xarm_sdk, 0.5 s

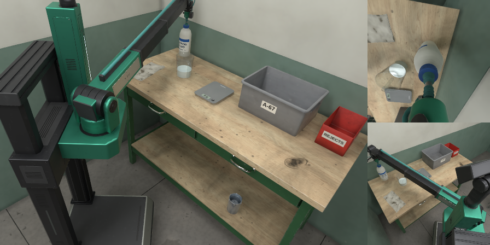R 471 972 1168, 0 0 -100, 40 92 0, 0. Camera 356 -977 1848, 6 78 -62, 100 -3 6
arm.set_servo_cartesian([471.1, 971.7, 1168.5, 179.9, 0.1, 156.5])
arm.set_gripper_position(0)

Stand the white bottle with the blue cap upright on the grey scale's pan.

arm.set_servo_cartesian([567.9, 902.9, 1171.8, 180.0, 0.0, 150.5])
